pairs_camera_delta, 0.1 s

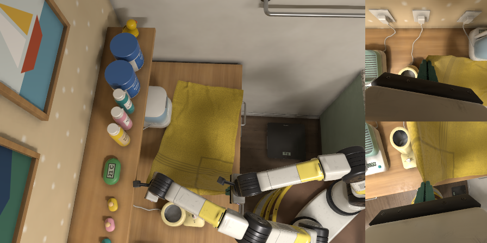R 194 297 1320, -13 31 94, 6 -94 32, 2. L -134 285 1355, -22 22 95, 33 -90 28, 2. Camera 2526, -8 -32 -94

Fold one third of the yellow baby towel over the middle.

R: position x=-2 y=-5 z=-23 rotation rx=+0.3 ry=-1.6 rz=+0.5 grip=-2 | L: position x=-4 y=-6 z=-22 rotation rx=+0.4 ry=-3.6 rz=-2.0 grip=-2
